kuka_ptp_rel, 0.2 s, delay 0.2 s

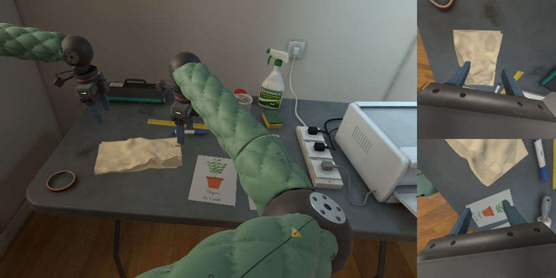R joints 71 5 -82 81 70 -93 133, 764 219 167, 0 0 -100, 85 52 0, 70. L joints 43 79 -57 120 77 -72 -4, 616 466 167, 13 -12 -98, 68 74 0, 70. Torso joints 686. Camera 348 -307 685, 55 55 -63, 74 -67 6

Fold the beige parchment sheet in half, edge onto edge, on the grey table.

END
